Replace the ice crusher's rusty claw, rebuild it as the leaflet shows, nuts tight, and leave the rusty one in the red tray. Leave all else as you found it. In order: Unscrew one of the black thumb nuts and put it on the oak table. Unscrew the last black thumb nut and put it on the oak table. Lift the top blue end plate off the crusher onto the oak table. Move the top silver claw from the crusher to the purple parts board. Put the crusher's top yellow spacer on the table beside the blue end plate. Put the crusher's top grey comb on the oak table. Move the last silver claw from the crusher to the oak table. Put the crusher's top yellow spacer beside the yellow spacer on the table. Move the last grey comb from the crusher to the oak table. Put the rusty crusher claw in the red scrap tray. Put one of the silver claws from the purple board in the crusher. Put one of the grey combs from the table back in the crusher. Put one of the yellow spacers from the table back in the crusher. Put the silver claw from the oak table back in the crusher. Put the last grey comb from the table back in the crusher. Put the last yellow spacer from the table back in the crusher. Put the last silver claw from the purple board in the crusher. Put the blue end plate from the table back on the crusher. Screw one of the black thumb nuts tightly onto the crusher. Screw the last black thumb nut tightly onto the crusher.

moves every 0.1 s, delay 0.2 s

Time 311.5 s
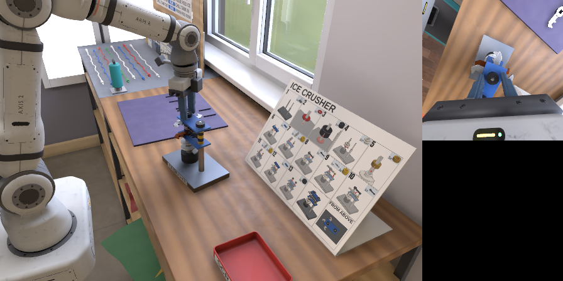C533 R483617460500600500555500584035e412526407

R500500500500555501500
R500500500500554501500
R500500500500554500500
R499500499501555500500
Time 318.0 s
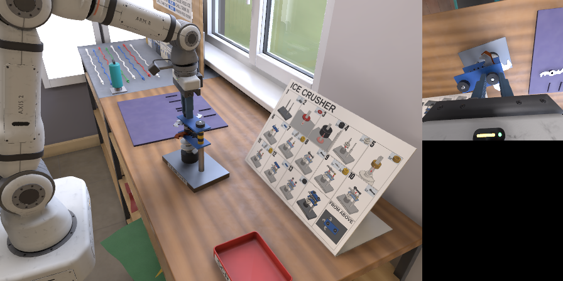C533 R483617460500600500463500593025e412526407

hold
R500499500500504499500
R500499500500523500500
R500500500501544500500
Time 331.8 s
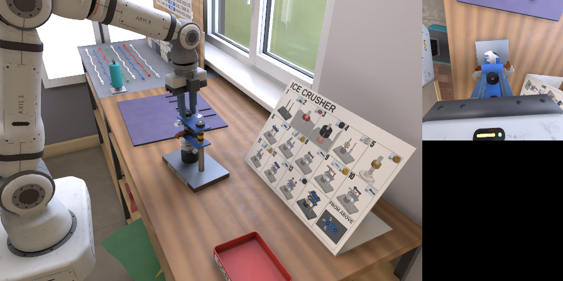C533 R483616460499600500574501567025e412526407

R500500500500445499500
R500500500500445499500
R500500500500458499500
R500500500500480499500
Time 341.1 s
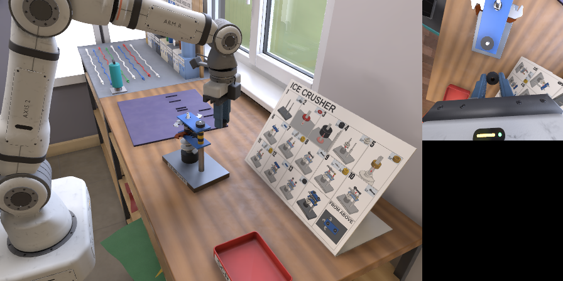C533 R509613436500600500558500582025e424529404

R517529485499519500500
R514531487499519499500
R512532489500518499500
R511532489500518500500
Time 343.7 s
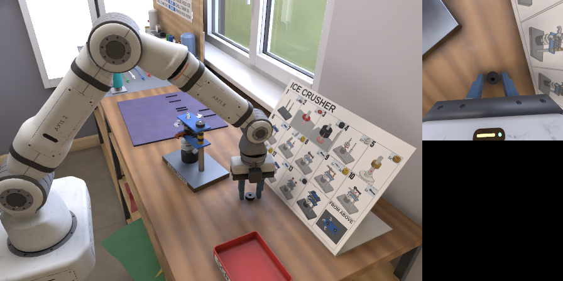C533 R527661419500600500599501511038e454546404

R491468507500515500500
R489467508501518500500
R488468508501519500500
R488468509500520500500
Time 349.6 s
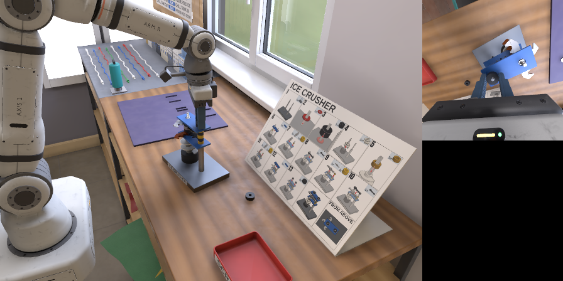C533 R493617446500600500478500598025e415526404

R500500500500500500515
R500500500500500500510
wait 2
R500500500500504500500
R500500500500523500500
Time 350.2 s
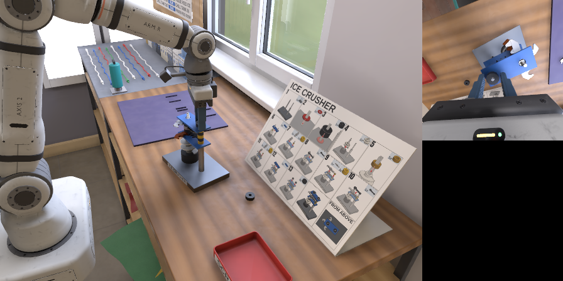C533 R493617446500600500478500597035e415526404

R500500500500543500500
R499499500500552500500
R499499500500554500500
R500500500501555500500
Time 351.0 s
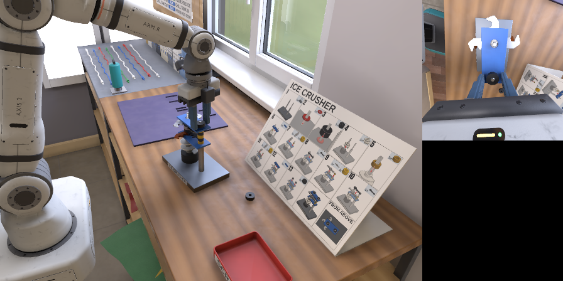C533 R492617446500600500580500560035e415526404

R500500499501555501500
R500500500501554500500
R500500500500554500500
R500499500500554500500
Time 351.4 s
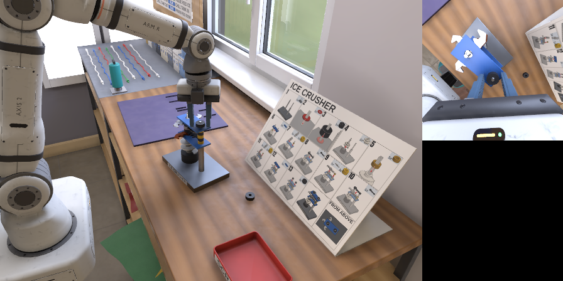C533 R492617446500600500598500482035e415526404

R500499500501555500500
R500500500501555500500
R500500500501554501500
R500500500501554501500
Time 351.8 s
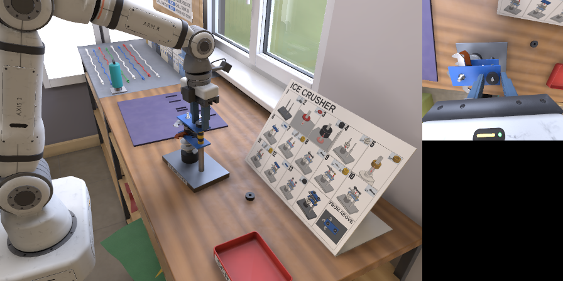C533 R492617446500600500554500416035e415526404

R500500500500555500500
R500500500500555500500
R500500500501554500500
R500500500501554500500
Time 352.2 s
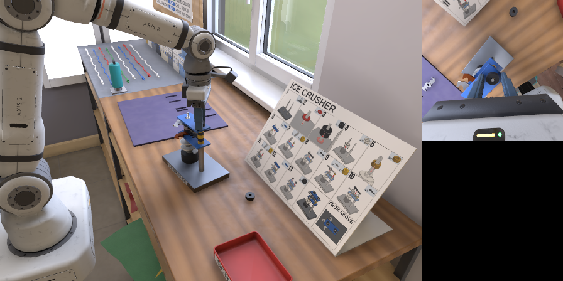C533 R492617446500600500474500403035e415526404

R500499500500554500500
R500500500500554500500
R500500500501555500500
R499499500501555500500
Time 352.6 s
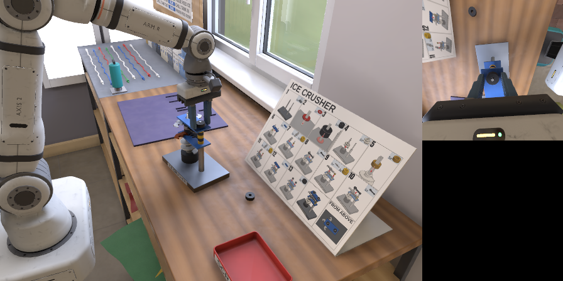C533 R492617446500600500412500453035e415526404

R500499500501555500500
R500500500500554500500
R500500500500550500500
R500500500500532500500
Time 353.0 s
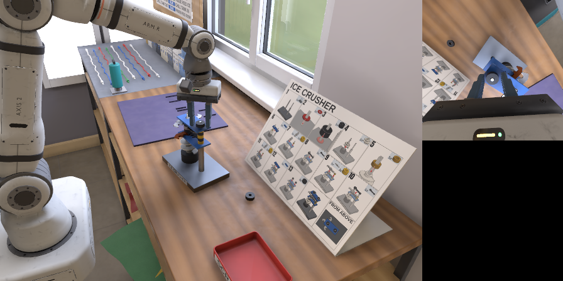C533 R492617446500600500406500533035e415526404

hold
hold
R500500500500500500465
hold
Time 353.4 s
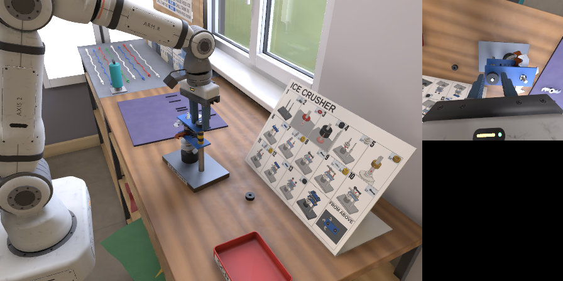C533 R492617446500600500432500573035e415526404

hold
hold
R500500500500496500500
R500500500500477500500
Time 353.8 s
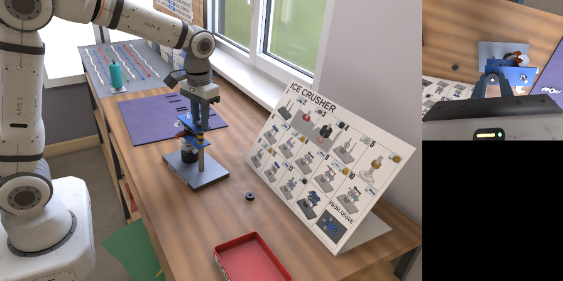C533 R492617446500600500432500573025e415526404

R500500500500457500500
R500500500500447500500
R500500500500445500500
R500500500500445500500
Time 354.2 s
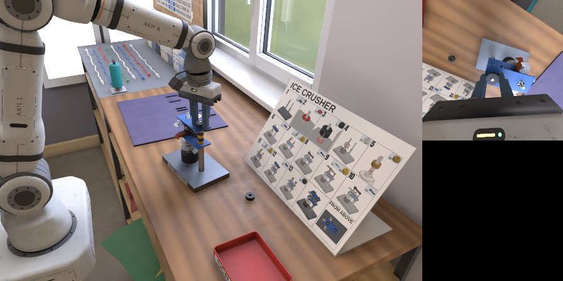C533 R492617446500600500412500547025e415526404

R500500500499446500500
R500500500499446499500
R500500500500445499500
R500500500500445499500
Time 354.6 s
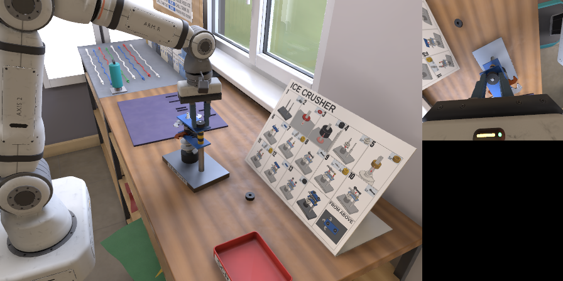C533 R492617446499600500406500467025e415526404

R500500500500446499500
R500500500500446499500
R500500500499445499500
R500500500499445499500
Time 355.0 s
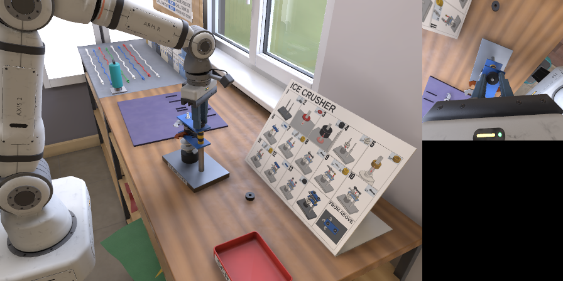C533 R492617446500600500460500408025e415526404

R500500500500446500500
R500500500499446500500
R500500500499445499500
R500500500499445499500
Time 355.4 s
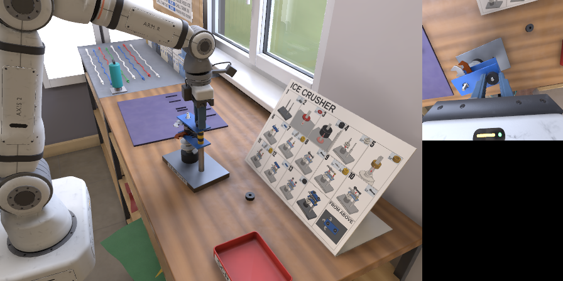C533 R492617446500600500540500408025e415526404

R500500500499446499500
R500500500499446499500
R500500500499445499500
R500500500499445499500
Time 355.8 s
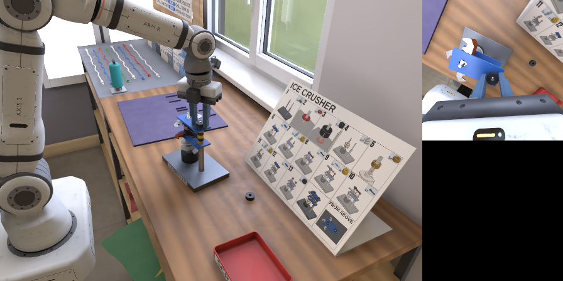C533 R492617446499600500594501467025e415526404

R500500500499445499500
R500500500500445499500
R500500500500446499500
R500500500500446499500
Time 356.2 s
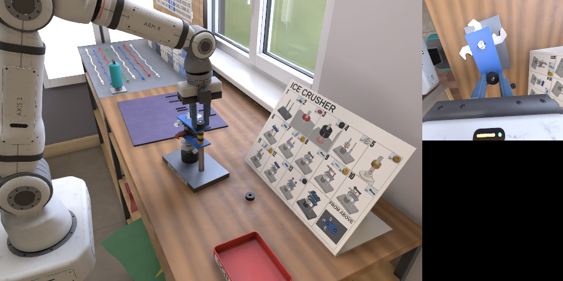C533 R492617446499600500588501547025e415526404

R500500500500445499500
R500500500500445499500
R500500500500449499500
R500500500500469499500
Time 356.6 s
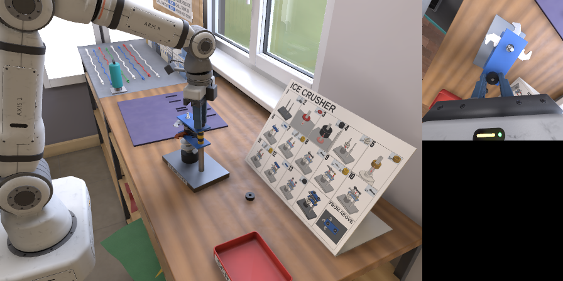C533 R492617446499600500526500597025e415526404

R500500500500489499500
hold
hold
R500500500500500500515
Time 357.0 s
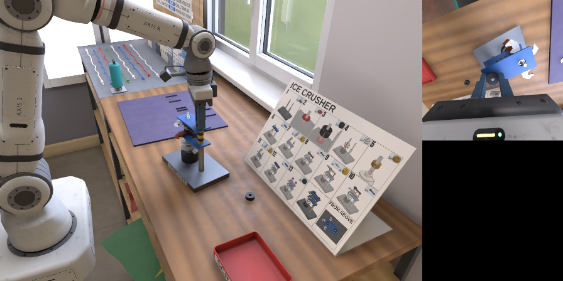C533 R492617446500600500477500597025e415526404

R500500500500500500510
hold
hold
hold
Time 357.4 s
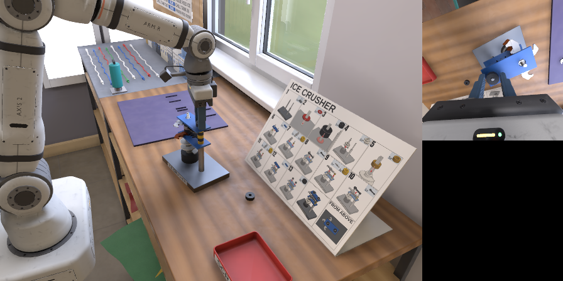C533 R493617446500600500477500597036e415526404

hold
R500500500500504500500
R500499500500523500500
R500499500500543500500
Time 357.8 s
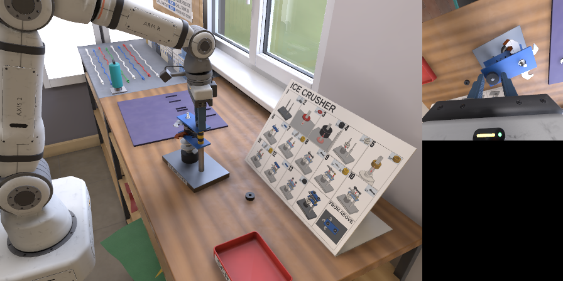C533 R493617446500600500477500597035e415526404

R500500500501553500500
R500500500501555500500
R500500500500554500500
R500500500500554500500
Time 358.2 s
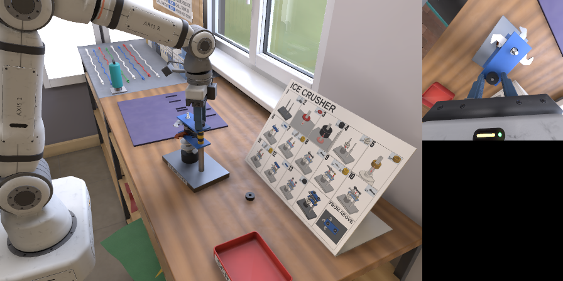C533 R493617446500600500531500595035e415526404

R500500500500555500500
R500500499501555500500
R500500500501554500500
R499500500501554501500
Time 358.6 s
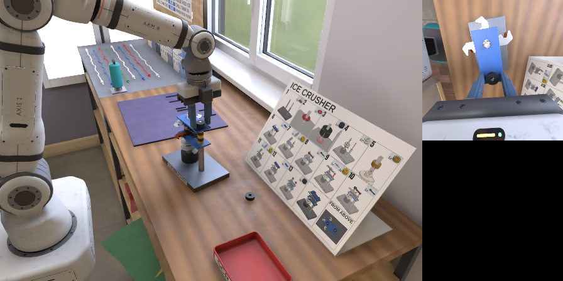C533 R493617446500600500591500542035e415526404

R499500500500554501500
R500500500500555500500
R500499500500555500500
R500499500501554500500
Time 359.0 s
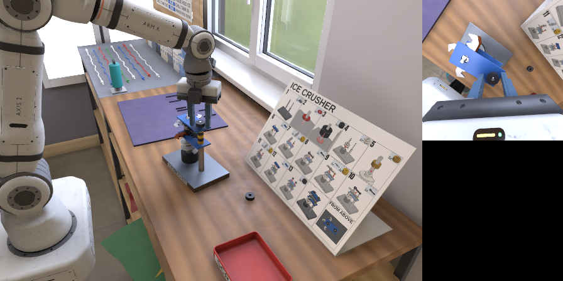C533 R492617446500600500593500462035e415526404

R500500500501554500500
R500500500501555501500
R500500500501555501500
R500500500500554500500
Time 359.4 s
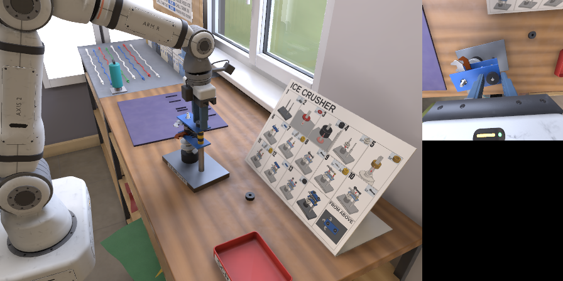C533 R492617446500600500535500406035e415526404

R500500500500554500500
R500500500500554500500
R500500500501555500500
R500499500501555500500
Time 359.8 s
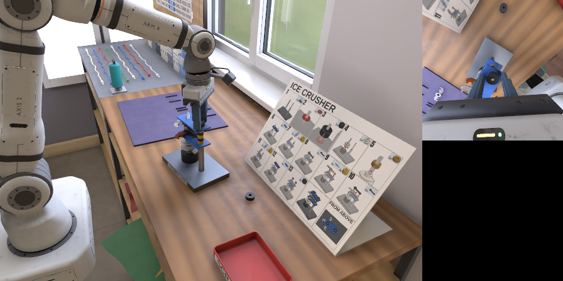C533 R492617446500600500456500410035e415526404

R500499500501554500500
R500500500500554500500
R500500500500555500500
R500500500501555500500
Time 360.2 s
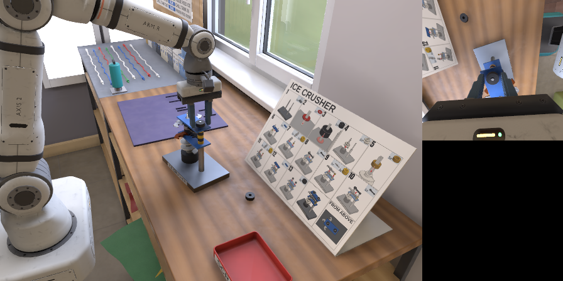C533 R493617446500600500404500472035e415526404

R500500500501554500500
R500500500500550500500
R500500500500532500500
hold
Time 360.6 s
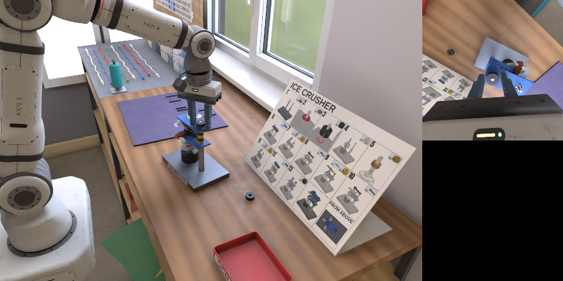C533 R492617446500600500414500551035e415526404

hold
R500499500500500500465
hold
hold
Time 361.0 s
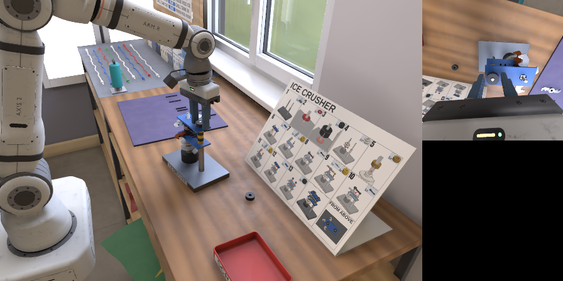C533 R492617446500600500432500573035e415526404

hold
hold
hold
R500500500500496500500
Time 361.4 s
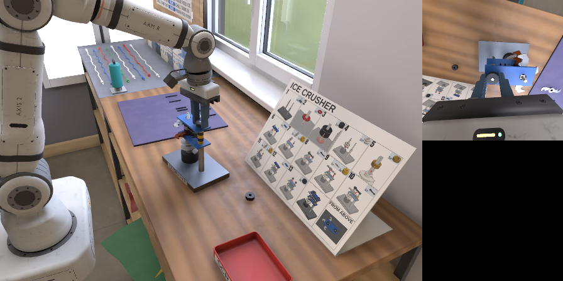C533 R493617446500600500432500573025e415526404

R500500500500477500500
R500500500500457500500
R500500500500447500500
R500500500499446500500
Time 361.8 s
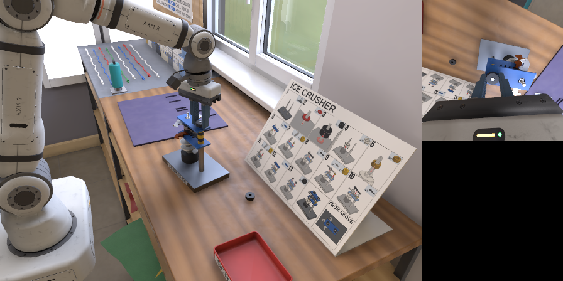C533 R492617446500600500417500555025e415526404

R500500500499446500500
R500500499499445499500
R500500500500445499500
R500500500499445499500
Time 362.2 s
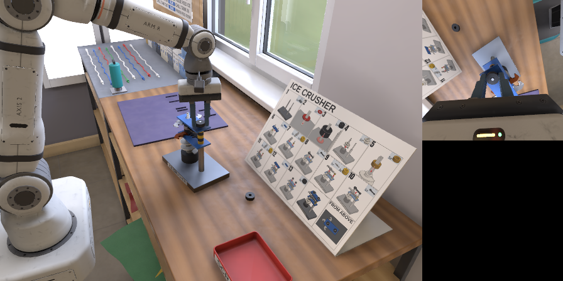C533 R492617446500600500403500477025e415526404

R500500500499445499500
R500500500500446500500
R500500500500446500500
R500500500500445500500
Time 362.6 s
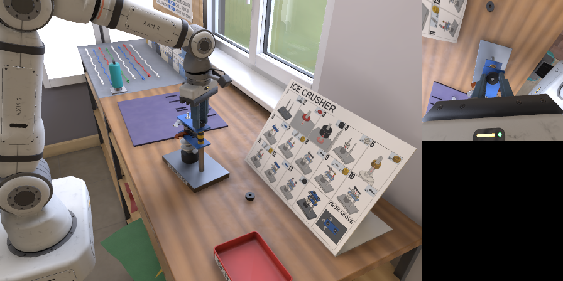C533 R492617446500600500451500413025e415526404

R500500500500445499500
R500500500499446499500
R500500500499446499500
R500500500499445500500
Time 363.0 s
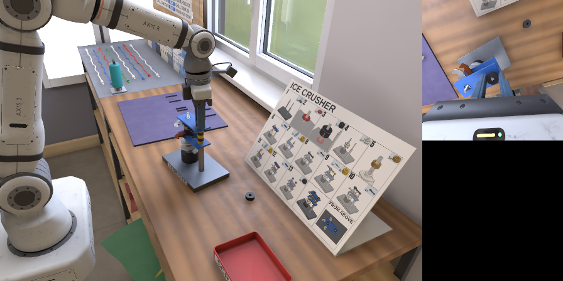C533 R492617446500600500530500405025e415526404

R500500500499445500500
R500500500499446499500
R500500500499446499500
R500500500499445499500
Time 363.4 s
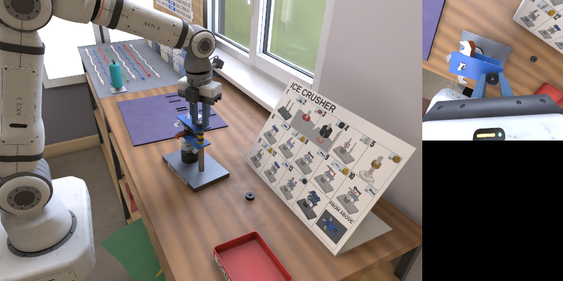C533 R492617446499600500590501457025e415526404

R500500500499445499500
R500500500499445499500
R500500500500446499500
R500500500500446499500
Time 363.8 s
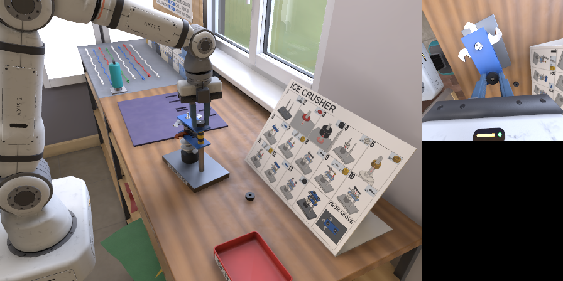C533 R492617446499600500593501537025e415526404

R500500500500445499500
R500500500500445499500
R500500500500446499500
R500500500500450499500
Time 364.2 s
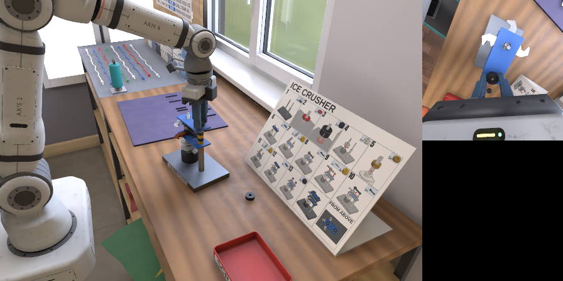C533 R493617446499600500535500594025e415526404

R500500500500468499500
hold
R500500500500498500500
hold
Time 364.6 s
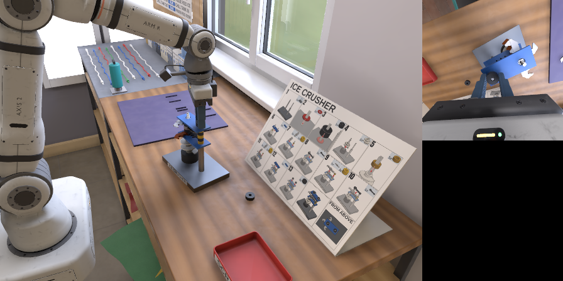C533 R493617446500600500478500597025e415526404

hold
R500500500500500500514
R500500500500500500510
hold
hold
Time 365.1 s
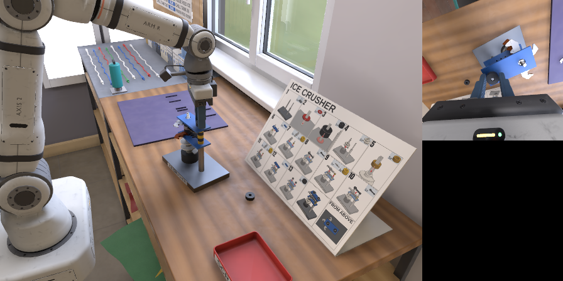C533 R493617446500600500477500597031e415526404

R499500500500504500500
R499500500500523500500
R500500500500543500500
R500500500500553500500
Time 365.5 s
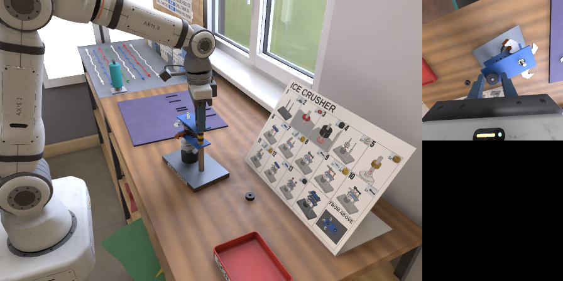C533 R492617446500600500484500599035e415526404

R500500500501555500500
R500499500501554500500
R500499499500554500500
R500500500500555500500
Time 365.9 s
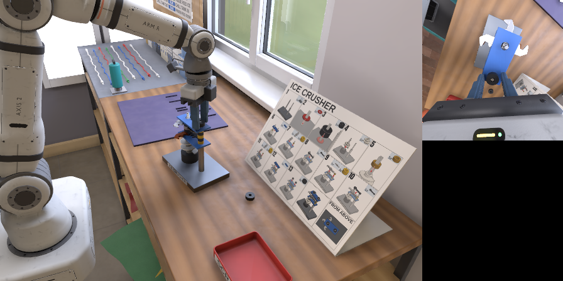C533 R492617446500600500558500581035e415526404

R500500500500555500500
R500500500501554501500
R500500500501554501500
R500500500500555500500
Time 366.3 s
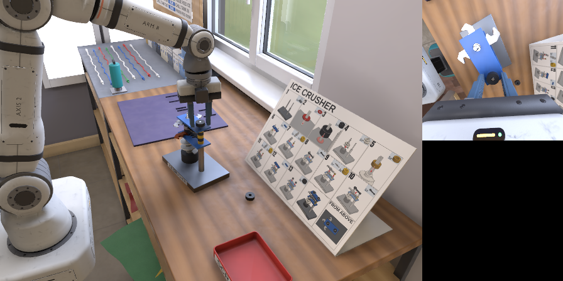C533 R492617446500600500599500513035e415526404

R500500500500555500500
R500500500501554500500
R500500500501554500500
R500499500500554500500
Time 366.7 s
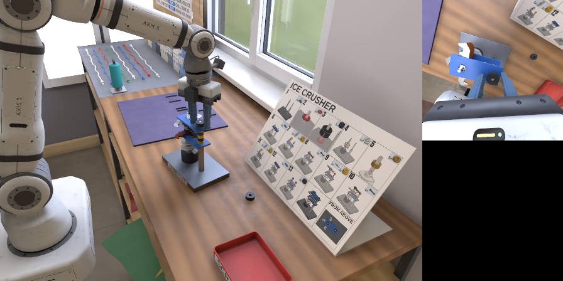C533 R492617446500600500577500436035e415526404

R500499500500554501500
R500500500501555501500
R500500500501555500500
R500500500500554500500
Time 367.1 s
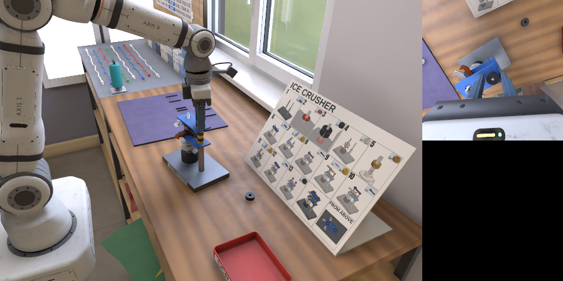C533 R493617446500600500505500400035e415526404

R500500500500554500500
R500500500501555500500
R499500500501555500500
R499499500500554500500
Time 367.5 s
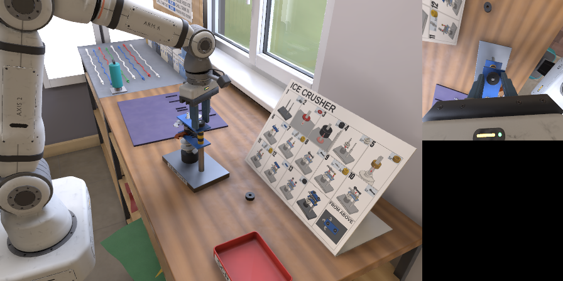C533 R493617446500600500430500428035e415526404

R500500500500554500500
R500500500501555500500
R500500499501555500500
R500499500501554500500
